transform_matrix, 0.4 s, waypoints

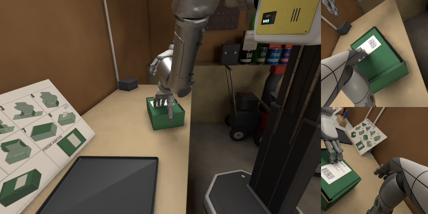R 478 -375 1043, 19 7 -98, 92 34 20, 104, tips 9 -10 133, 25 113 135, 6 112 135, -11 113 131. L 516 -82 927, 2 13 -99, -10 99 13, 104, tips 6 39 115, 25 -149 107, 5 -151 105, -16 -148 108. Camera 636 527 1263, -14 -89 -43, -98 17 -4
right matrix: -0.347 0.919 0.188 0.478 0.938 0.339 0.072 -0.375 0.003 0.202 -0.979 1.043; gripper: 0.104; thumb: 0.009 -0.010 0.133; index: 0.025 0.113 0.135; middle: 0.006 0.112 0.135; ring: -0.011 0.113 0.131
left matrix: -0.995 -0.096 0.024 0.516 -0.093 0.987 0.129 -0.082 -0.036 0.127 -0.991 0.927; gripper: 0.104; thumb: 0.006 0.039 0.115; index: 0.025 -0.149 0.107; middle: 0.005 -0.151 0.105; ring: -0.016 -0.148 0.108

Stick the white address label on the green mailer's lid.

right matrix: -0.346 0.919 0.188 0.478 0.938 0.339 0.073 -0.374 0.003 0.201 -0.979 1.042; thumb: 0.009 -0.011 0.133; index: 0.025 0.112 0.135; middle: 0.006 0.113 0.135; ring: -0.011 0.114 0.131
left matrix: -0.994 -0.109 0.019 0.517 -0.106 0.985 0.138 -0.077 -0.034 0.136 -0.990 0.947; gripper: 0.103; thumb: 0.005 0.039 0.114; index: 0.023 -0.148 0.108; middle: 0.005 -0.150 0.106; ring: -0.017 -0.146 0.110
